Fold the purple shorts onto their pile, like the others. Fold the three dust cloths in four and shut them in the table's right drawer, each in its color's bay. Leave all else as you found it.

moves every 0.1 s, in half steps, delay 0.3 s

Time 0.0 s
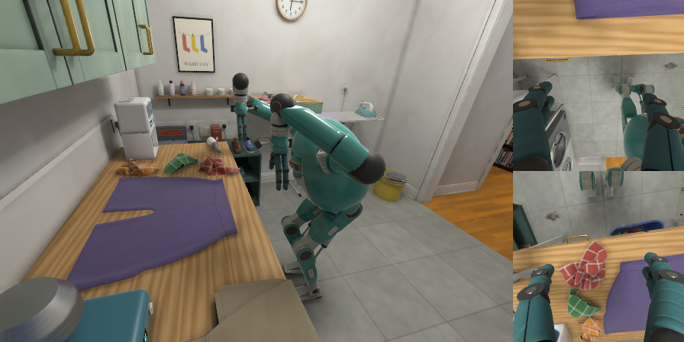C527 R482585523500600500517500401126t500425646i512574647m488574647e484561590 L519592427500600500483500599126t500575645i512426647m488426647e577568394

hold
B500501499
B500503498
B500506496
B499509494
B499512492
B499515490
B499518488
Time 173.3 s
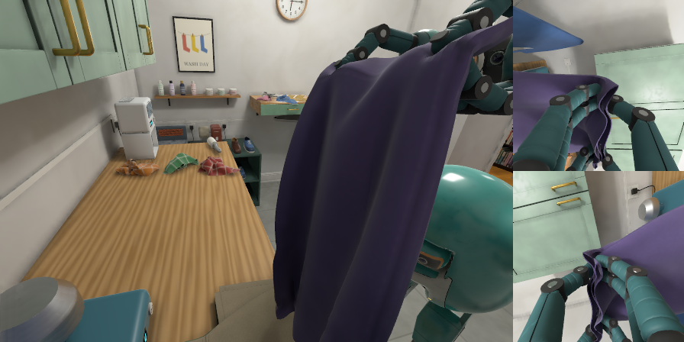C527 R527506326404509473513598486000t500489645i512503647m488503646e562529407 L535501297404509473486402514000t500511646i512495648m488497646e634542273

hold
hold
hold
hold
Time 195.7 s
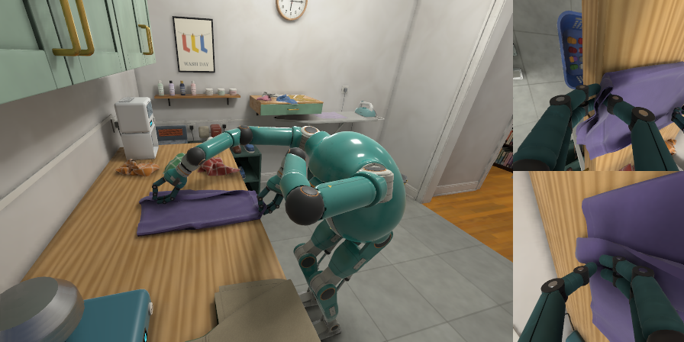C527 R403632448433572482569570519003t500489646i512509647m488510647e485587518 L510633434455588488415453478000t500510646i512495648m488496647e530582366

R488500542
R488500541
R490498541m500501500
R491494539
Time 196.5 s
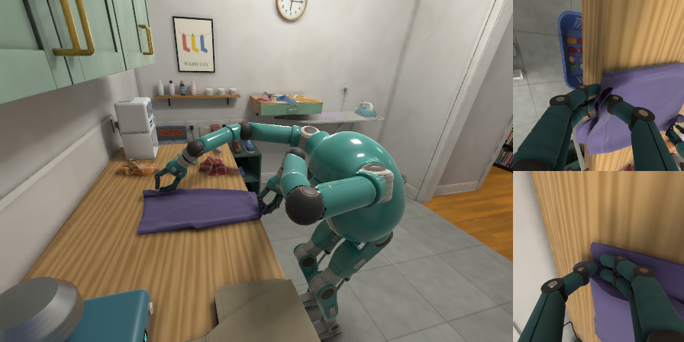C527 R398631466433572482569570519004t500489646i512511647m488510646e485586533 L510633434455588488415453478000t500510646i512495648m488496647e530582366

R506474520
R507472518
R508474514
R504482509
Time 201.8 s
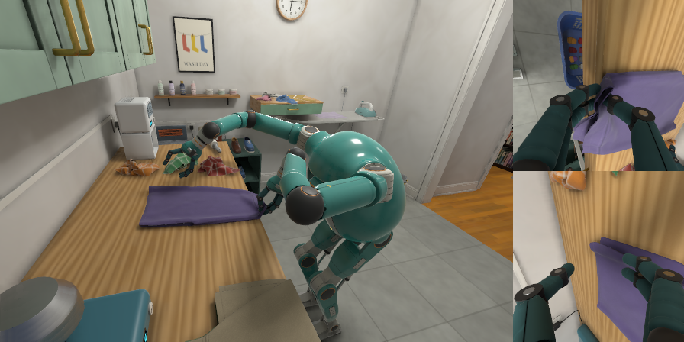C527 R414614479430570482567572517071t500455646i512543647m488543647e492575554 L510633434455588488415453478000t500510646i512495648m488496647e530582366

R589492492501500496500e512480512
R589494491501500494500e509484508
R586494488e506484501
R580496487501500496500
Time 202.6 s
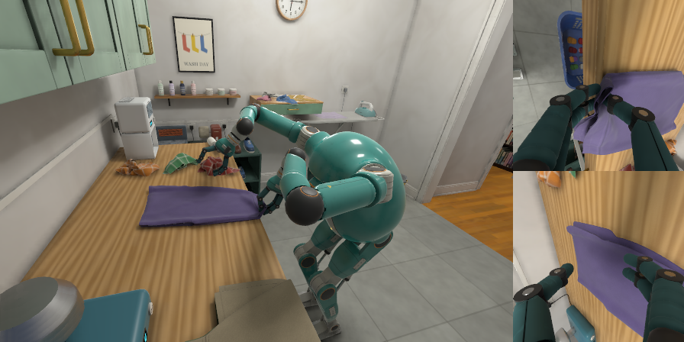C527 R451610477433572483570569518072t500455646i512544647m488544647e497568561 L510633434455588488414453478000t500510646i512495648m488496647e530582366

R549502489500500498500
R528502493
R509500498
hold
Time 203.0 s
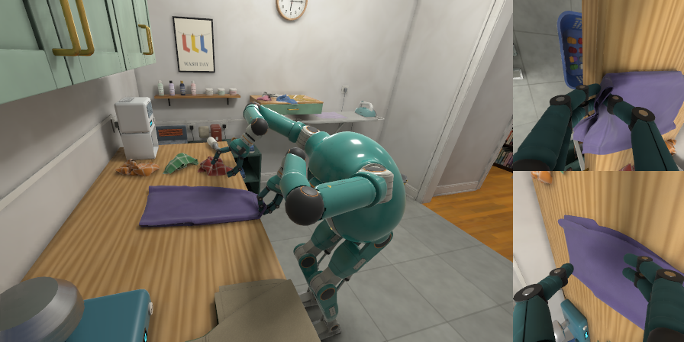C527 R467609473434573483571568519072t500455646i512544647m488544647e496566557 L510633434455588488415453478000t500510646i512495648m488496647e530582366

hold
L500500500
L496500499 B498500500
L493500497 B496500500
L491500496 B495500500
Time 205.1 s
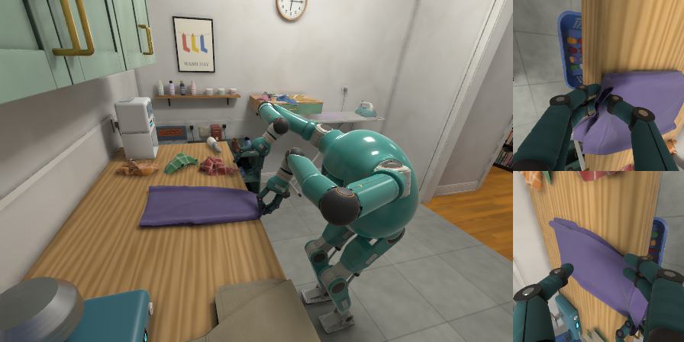C527 R489610480435574484572567518072t500455646i512544647m488544647e514565563 L509634434455589488414453478000t500510646i512495648m488496647e552583368

L480500490 B488499499
L481500492500498500500 B490499500
L483500495 B491499500
L487500495 B493499500
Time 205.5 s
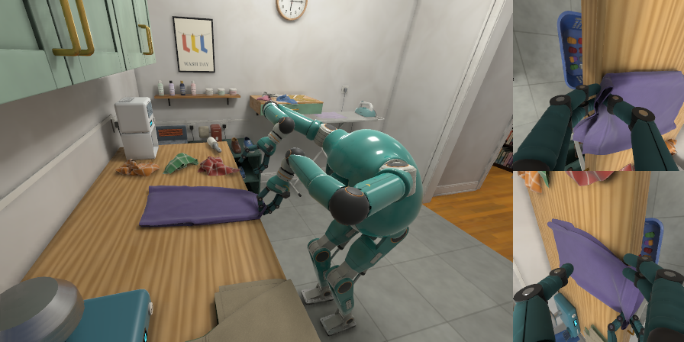C527 R495609483435574484572567518072t500455646i512544647m488544647e519565565 L509633434455588488414453478000t500510646i512495648m488496647e559583369

L491500496 B495499500
L493500497 B496499500
L496502497
hold
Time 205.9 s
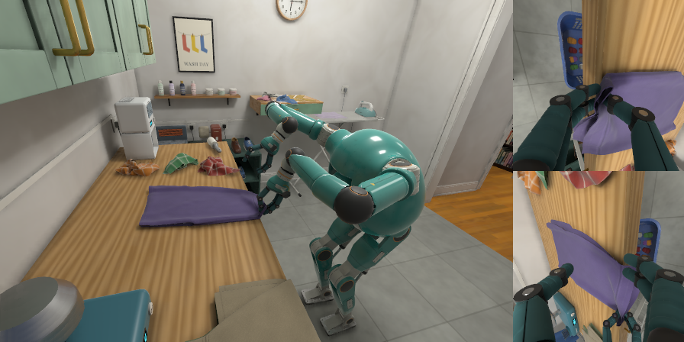C527 R498609484435574484572567518072t500455646i512544647m488544647e524565567 L509633434455588488415453477000t500510646i512495648m488496647e563584371

hold
hold
hold
hold
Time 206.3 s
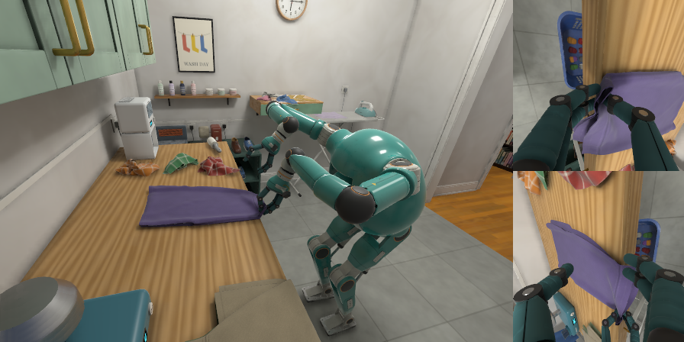C527 R499609484435574484572567518072t500455646i512544647m488544647e524565567 L509633434455588488415453477000t500510646i512495648m488496647e563584371

R511510496499500504500
R522520490499500508500
R529528485496500511500
R529532485495500513500
R530536483497498514500
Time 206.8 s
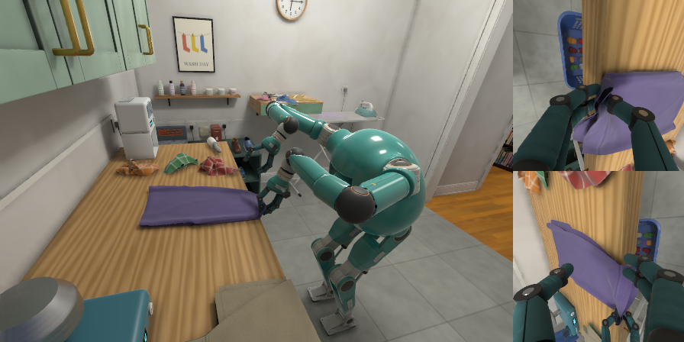C527 R499610484434573484571568518072t500455646i512544647m488544647e524565567 L509633434455588488415453477000t500510646i512495648m488496647e563584371

R528538481497498516500
R522534480497498516500e472578456 Le500500498
R514528478497498514500e469644461
R510528481496500511500e482682464
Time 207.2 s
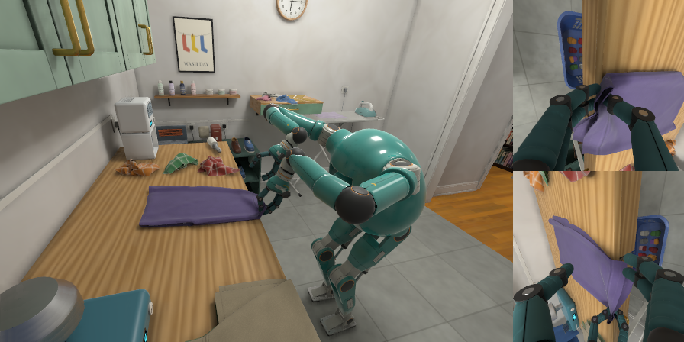C527 R506617481427566481564575517072t500455646i512544647m488544647e520569560 L509633434455588488415453477000t500510646i512495648m488496647e563584371

R507536483495502513500e498640465
R508546479494502519500e501564464
R507548473494500523500e497516461
R505548472494500521500e496498456
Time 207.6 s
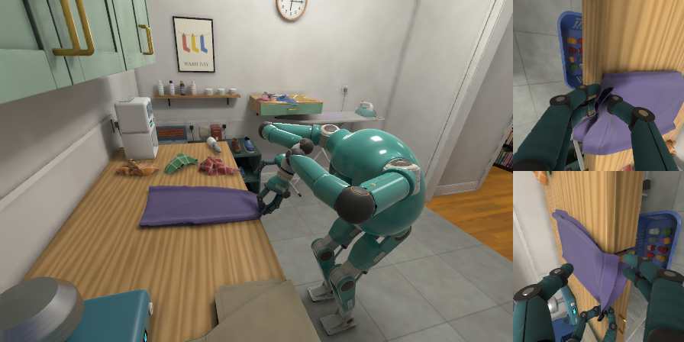C527 R510625476421557478555582515072t500454646i512544647m488544647e515602549 L509634434455588488415453477000t500510646i512495648m488496647e563584371

R498536479494500519500e497490465
R490526486497500518500e498498477
R478518488497500516500e500504492
R468512488495500513500
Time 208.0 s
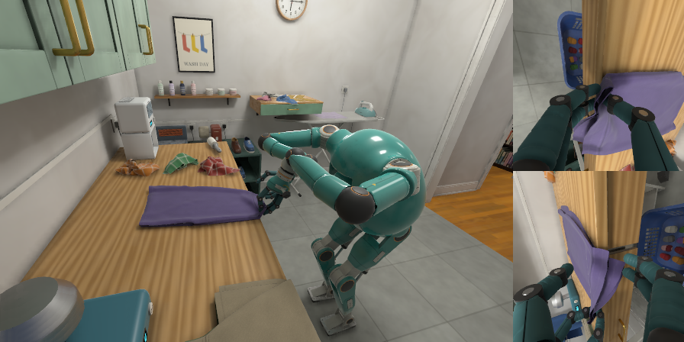C527 R511633471413544477543590511072t500454646i512544647m488544647e515603542 L509633434455588488415453477000t500510646i512495648m488496647e563584371

R461508489496500511500
R463504489498500510500
R477502494
R490500498
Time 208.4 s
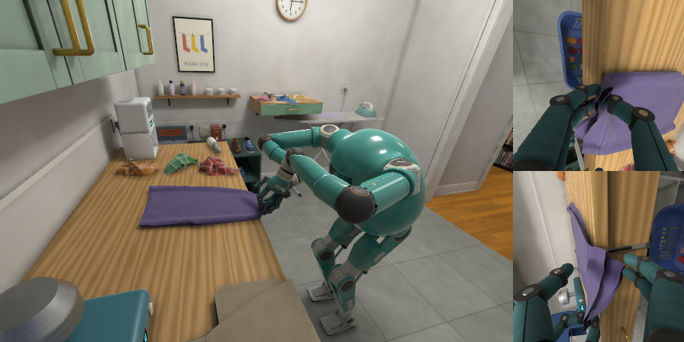C527 R506637468408532476531595508072t500454646i512544647m488544647e515604539 L509633434455588488415453477000t500510646i512495648m488496647e563584371

hold
hold
hold
R501502496499500506500
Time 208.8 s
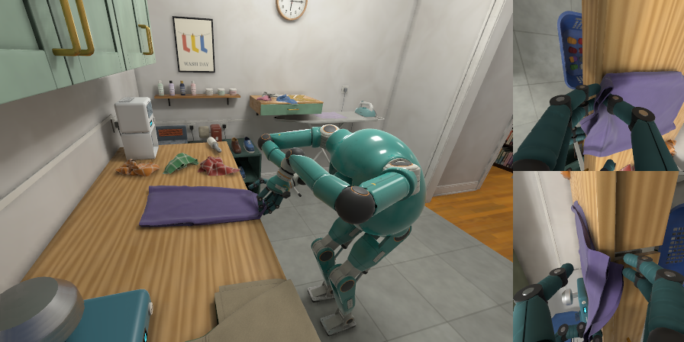C527 R501638466407528476527596507072t500454646i512544647m488544647e515603540 L509633434455588488415453477000t500510646i512495648m488496647e563584371

R499504494498498510500
R500506492496498509500
R500506492497500507500
hold
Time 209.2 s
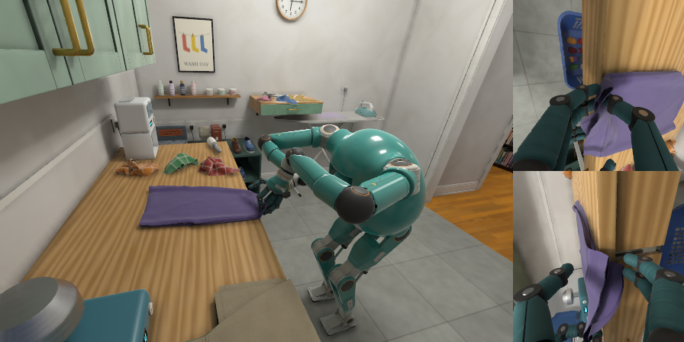C527 R501638466406525475524597507072t500454646i512544647m488544647e515604540 L509633434455588488415453477000t500510646i512495648m488496647e563584371

R500502498500500502500
R500500500
hold
hold
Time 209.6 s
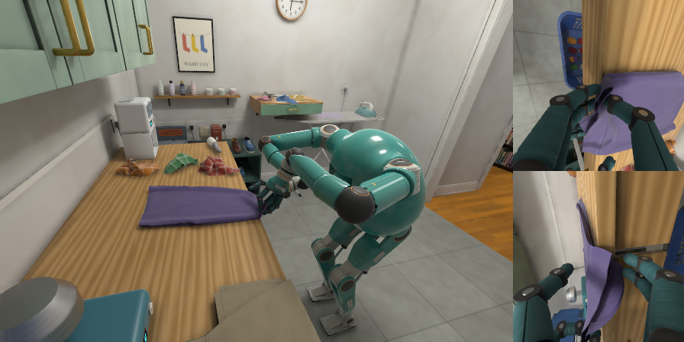C527 R500639464405521475520598505072t500454646i512544647m488544647e515606538 L509633434455588488415453477000t500510646i512495648m488496647e563584371

hold
hold
R498500502
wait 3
Rt500505500i500495500m500496500
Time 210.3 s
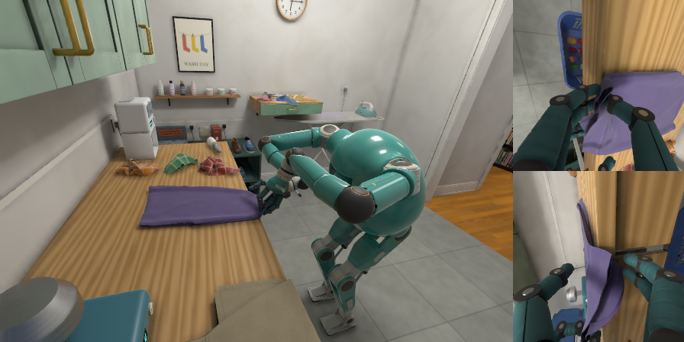C527 R500639464405520474520598505072t500454646i512544647m488544647e515606538 L509633434455588488415453477000t500510646i512495648m488496647e563584371

R500498500500500498500
Rt500505500i500495500m500495500
R502496500502500498500t500505500i500495500m500495500
Rt500505500i500495500m500495500
R500498500500500498500t500505500i500495500m500495500
R500498500500500498500t500505500i500495500m500495500
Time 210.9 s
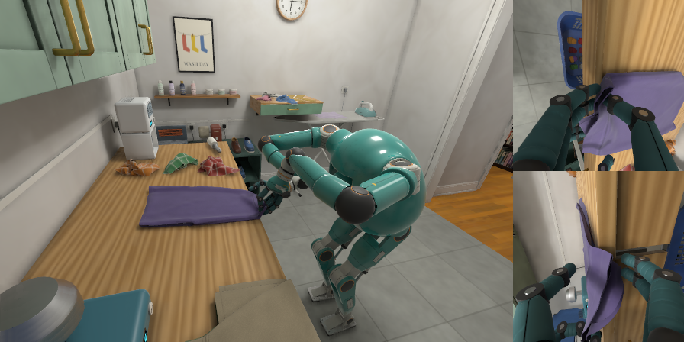C527 R500639464406521474520598505064t500459646i512540647m488541647e515605538 L509633434455588488415453477000t500510646i512495648m488496647e563584371

R502496500500500498500t500505500i500495500m500495500
R502496500500500498500t500506500i500495500m500494500
R502498500500500498500t500506500i500495500m500494500
Rt500506500i500495500m500494500
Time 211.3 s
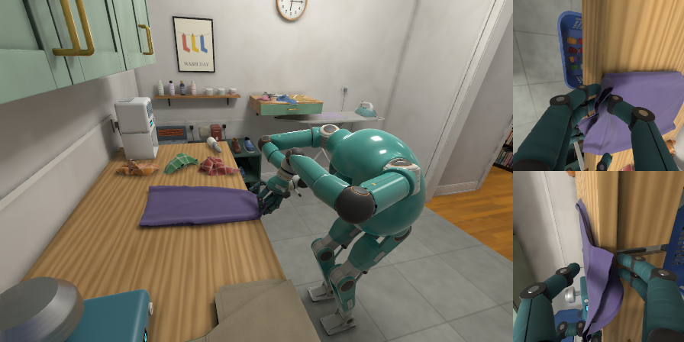C527 R500638465406523475522597506053t500465646i512534647m488535647e515605539 L509633434455588488415453477000t500510646i512495648m488496647e563584371

Rt500506500i500494500m500494500
Rt500506500i500494500m500494500
Rt500506500i500494500m500494500
Rt500506500i500494500m500494500
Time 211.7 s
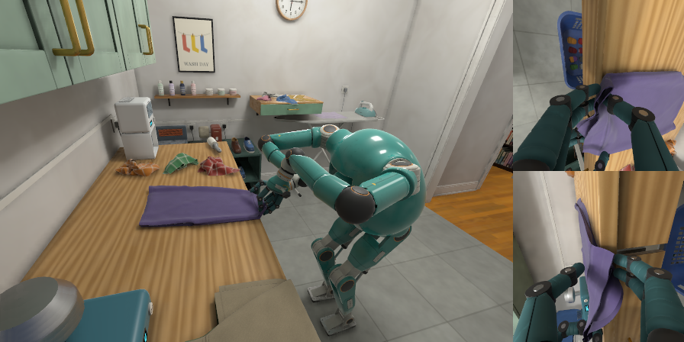C527 R501638465406524475523597506040t500472646i512528647m488529647e515604539 L509633434455588488415453477000t500510646i512495648m488496647e563584371

Rt500506500i500494500m500493500
Rt500506500i500494500m500493500
Rt500506499i500494499m500493499
Rt500506500i500494500m500493499
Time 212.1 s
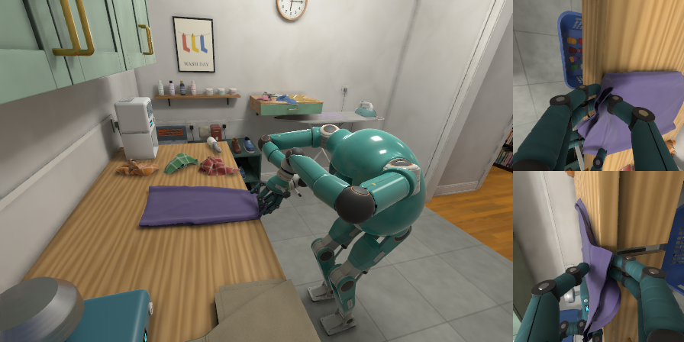C527 R501638465406524475523597506026t500479646i512521647m488523647e515604539 L509633434455588488415453477000t500510646i512495648m488496647e563584371

Rt500506500i500495500m500493499
Rt500506500i500495500m500494500
Rt500506500i500495500m500494500
Rt500507499i500494500m500493499
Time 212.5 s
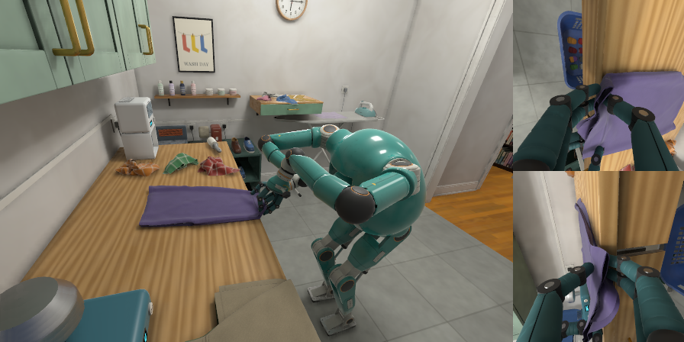C527 R501638465406524475523597506012t500486646i512514646m488516647e515604539 L509633434455588488415453477000t500510646i512495648m488496647e563584371

Rt500508499i500494500m500492499
Rt500503498i500493499m500497498
Rt500503498i500492499m500497498
Rt500497497i500503498m500500498
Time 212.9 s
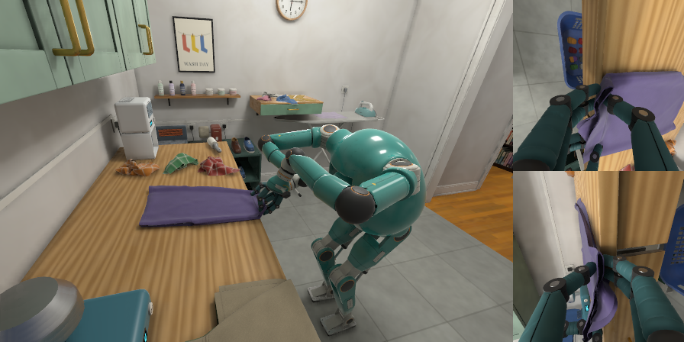C527 R501638465406524475523597506004t500490647i512510648m488512648e515604539 L509633434455588488415453477000t500510646i512495648m488496647e563584371

R498504500t500488498i500515498m500509499
R498508500500500502500t500478497i500525497m500519498
R500512498t500470497i500528499m500530498
R500512498500500502500t500474499i500527500m500529499
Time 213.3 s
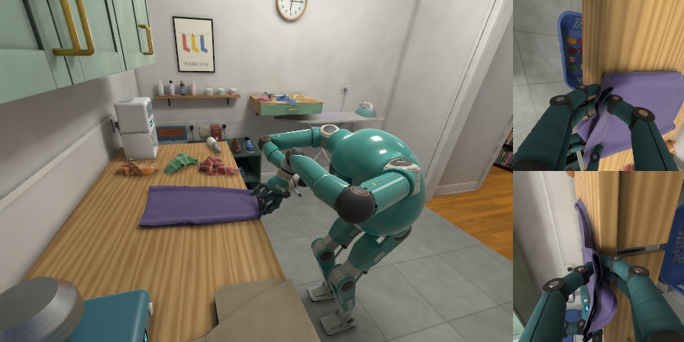C527 R501638465406524475523597506005t500488647i512507648m488512647e515604539 L509633434455588488415453477000t500510646i512495648m488496647e563584371

R498510498499502504500t500482501i500521501m500521500
R496512499i500512501m500510501
R498512500500500502500
R498510500
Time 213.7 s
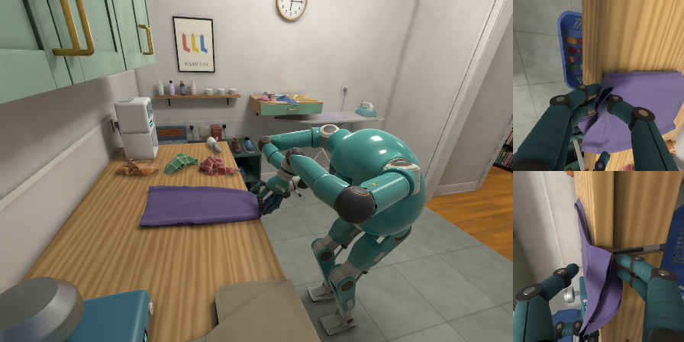C527 R501640464406523475522597506062t500459644i512537646m488539646e515606538 L509633434455588488415453477000t500510646i512495648m488496647e563584371

R498510500500500502500
R498508500499500504500
hold
R500502500
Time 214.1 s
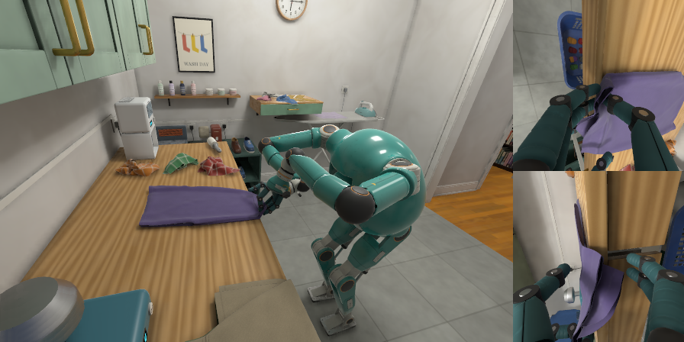C527 R500642464405521475520598506082t500450645i512548647m488549647e515608538 L509633434455588488415453477000t500510646i512495648m488496647e563584371

hold
hold
R504500491
R506498481
R508496481498500502500
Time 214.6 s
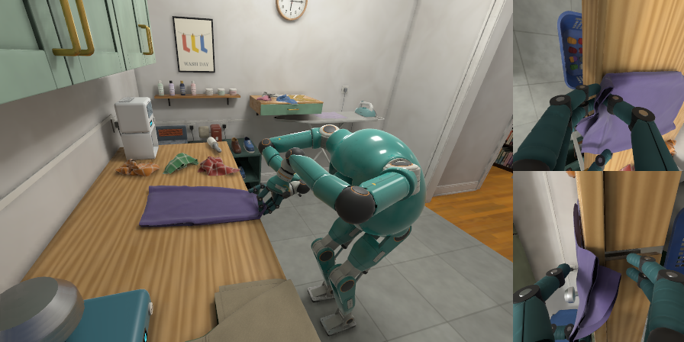C527 R500643464405519475518598505082t500450645i512548647m488549647e515609537 L509633434455588488415453477000t500510646i512495648m488496647e563584371

R508492489
R509482496500500502500
R513472498500500502500
R512470500499500504500
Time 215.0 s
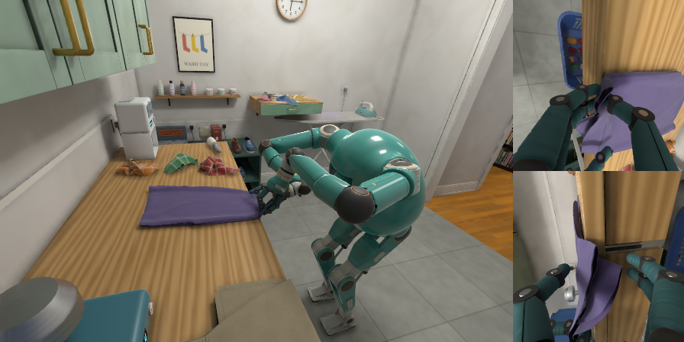C527 R501643461405518475518598504082t500450645i512548647m488549647e516610534 L509633434455588488415453477000t500510646i512495648m488496647e563584371

R512472502e499504504
R510474502e509542518
R505476505500500502500e515560529
R499480508e510536524
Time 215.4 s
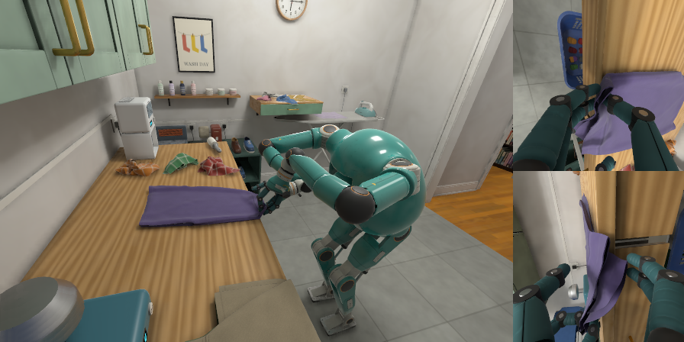C527 R503638461405516475516599504082t500450645i512548647m488549647e515608532 L509633434455588488415453477000t500510646i512495648m488496647e563584371

R493484507497500504500
R493490503
hold
hold
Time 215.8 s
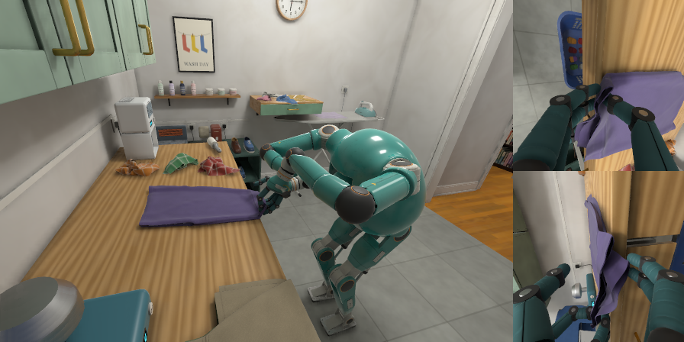C527 R504633462405516475515599504082t500450645i512549647m488549647e517616537 L509633434455588488415453477000t500510646i512495648m488496647e563584371

R500500500
hold
Rt500507500i500496500m500495500
R500502500502500498500
R498504500503500496500i500496500m500495500
R498504500501500496500i500496500m500495500
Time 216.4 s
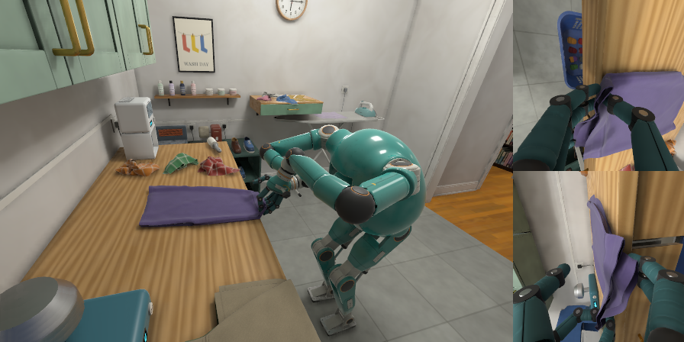C527 R504631462404514475514599503082t500450645i512549647m488549647e517616538 L509633434455588488415453477000t500510646i512495648m488496647e563584371

R498504500501500496500i500495500m500495500
R498504500501500496500t500504500m500495500
R498506500501500496500t500505500i500495500m500495500
R498506500501500494500t500505500i500495500m500495500
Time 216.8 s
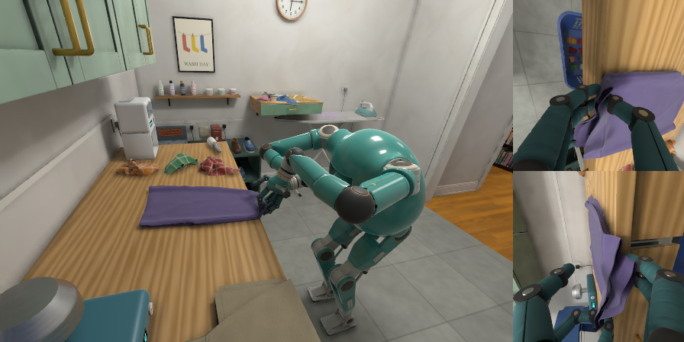C527 R503632462405517475516599504070t500456645i512544647m488543647e517616538 L509633434455588488415453477000t500510646i512495648m488496647e563584371

R498504500t500505500i500495500m500495500
R500504500503500496500t500505500i500495500m500495500
R500504500503500496500t500505500i500495500m500495500
R498504500501500496500t500505500i500495500m500495500
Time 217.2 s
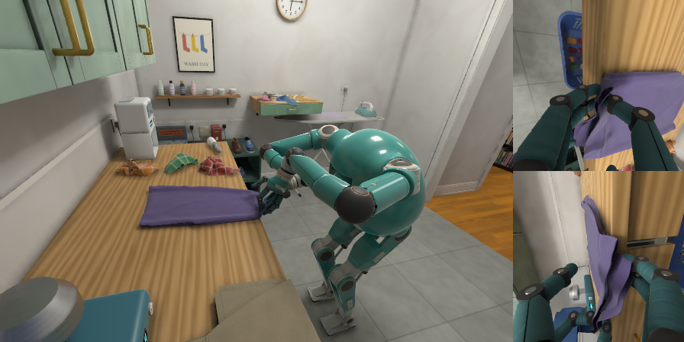C527 R503633462405520475520598505058t500462645i512538647m488536647e517616539 L509633434455588488415453477000t500510646i512495648m488496647e563584371

R498504500501500496500t500505500i500495500m500495500
Rt500505500i500494500m500495500
Rt500505500i500494500m500495500
Rt500505500i500494500m500495500
